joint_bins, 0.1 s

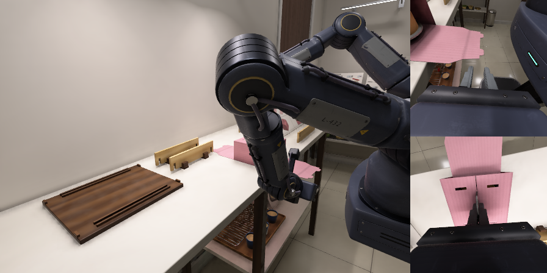R joints -22 49 11 82 -29 64 46, 493 16 930, -1 0 -100, -1 100 0, 2. L joints 47 54 20 130 44 28 14, 287 84 812, 0 -88 -47, -100 0 0, 25. Torso joints 504. Base. Camera 58 739 1179, 69 -67 -28, -71 -71 -4

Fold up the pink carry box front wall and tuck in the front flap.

128 128 128 128 128 128 128 0 125 117 136 134 130 128 129 57 128 128 128 128
